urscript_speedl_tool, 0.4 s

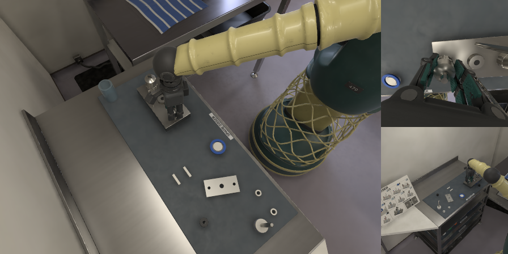R -48 674 384, -1 100 0, -25 0 97, 38. Camera 755, 1 90 43, 100 -2 0

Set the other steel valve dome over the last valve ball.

speedl(in_tool([0.000, -0.001, -0.002, 0.01, -0.02, 0.00]), a=5)
rq_move(136)
